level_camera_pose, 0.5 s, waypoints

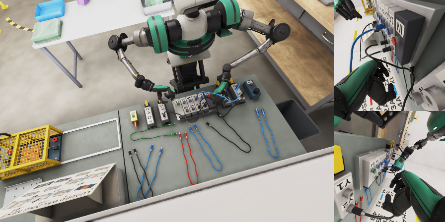R -59 850 493, 44 46 -77, 87 0 49, 11, tips 18 29 106, 17 65 107, 7 43 74, -10 40 66, -21 39 59. L 267 895 482, 35 46 -82, 92 1 40, 11, tips 18 -28 106, 17 -65 108, 7 -43 74, -10 -40 66, -21 -39 60. Base. Camera 992, -8 89 45, 100 9 0
R485712373544546423587500549011t500500500i500500500m500500500r500500500l500500500 L567724370535546418592501540011t500500500i500500500m500500500r500500500l500500500 B500500500

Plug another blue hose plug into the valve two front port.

Rt500499500l501500499 L561722383512530405599501513011
